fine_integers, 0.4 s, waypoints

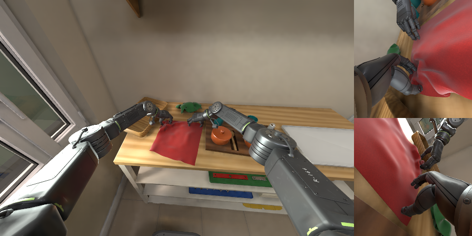R 678 -73 875, 27 6 -96, 8 99 8, 60, tips 12 3 104, 20 75 105, 5 75 105, -8 34 55, -18 33 50. L 685 113 875, 17 -1 -99, -45 89 -9, 38, tips 12 -13 104, 20 -63 106, 5 -63 105, -8 -34 56, -18 -33 50. Base. Head 4 42. Camera 138 6 1419, 74 5 -67, 7 -100 0
67796,-7327,87478,1353,28706,1012,6006,1238,263,10399,1983,7536,10534,546,7522,10531,-838,3402,5520,-1788,3289,4999,68535,11350,87458,-7080,28962,-763,3763,1212,-1271,10409,1982,-6281,10564,533,-6306,10522,-811,-3417,5566,-1788,-3291,4981,0,0,0,698,7318

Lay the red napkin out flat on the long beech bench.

67832,-7249,87383,1491,28722,873,6089,1341,132,10392,1984,7542,10534,542,7541,10532,-862,3417,5557,-1732,3317,4990,68575,12038,87163,-7075,28964,-787,3924,1321,-1158,10523,1978,-6286,10562,529,-6290,10520,-811,-3418,5578,-1774,-3292,4986,10,0,0,701,7318
